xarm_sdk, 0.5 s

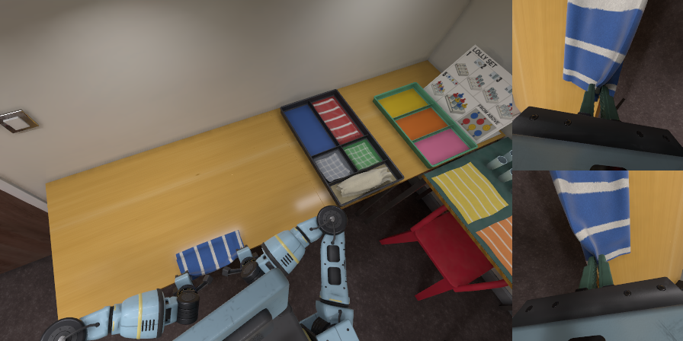R 437 -119 843, 55 0 -83, 83 0 55, 6. L 440 110 842, 56 0 -83, -83 0 -56, 11. Base. Camera 251 -48 1943, 41 -22 -89, -41 -91 4
right.set_servo_cartesian([437.5, -118.9, 843.1, 146.3, 0.1, 89.8])
right.set_gripper_position(49)
left.set_servo_cartesian([440.2, 110.4, 842.4, -145.9, 0.3, -90.2])
left.set_gripper_position(87)
base.move(0.0, 0.0, 0.0)

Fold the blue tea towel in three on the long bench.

right.set_servo_cartesian([432.5, -118.8, 839.8, 146.3, 0.1, 89.9])
right.set_gripper_position(23)
left.set_servo_cartesian([433.1, 111.7, 839.4, -145.8, 0.2, -90.2])
left.set_gripper_position(49)
